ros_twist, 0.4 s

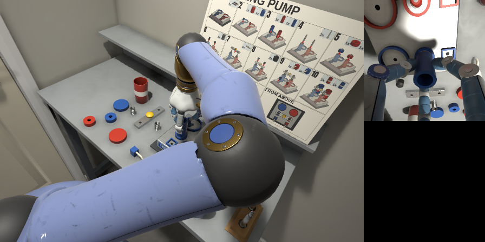R 501 -25 103, 0 0 -100, -73 69 0, 26, tips 0 -20 146, 19 10 146, -18 10 145. Base. Camera 105 -230 589, 61 32 -73, 54 -84 8

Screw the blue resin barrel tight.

twist: {linear: {x: 0.000, y: 0.000, z: -0.001}, angular: {x: -0.01, y: 0.00, z: -1.00}}
gripper: {position: 0.011}
thumb: {thumb_x: 0.000, thumb_y: 0.000, thumb_z: 0.000}
index: {index_x: 0.000, index_y: 0.000, index_z: 0.000}
middle: {middle_x: 0.000, middle_y: 0.000, middle_z: 0.000}
cmd_vel: {linear: {x: 0.000, y: 0.000}, angular: {z: 0.000}}
